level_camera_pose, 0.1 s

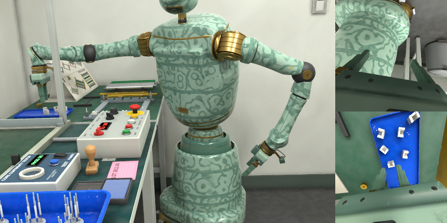R -583 335 1613, 1 100 0, -1 0 -100, 28. L 334 680 1513, -59 77 24, -37 1 -93, 110. Base. Camera 1165, -1 25 97, 100 4 0
R354584653501600500499500400028 L583670628441577524463501407110 B500500500

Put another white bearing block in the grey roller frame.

R353586653500600500500500400028
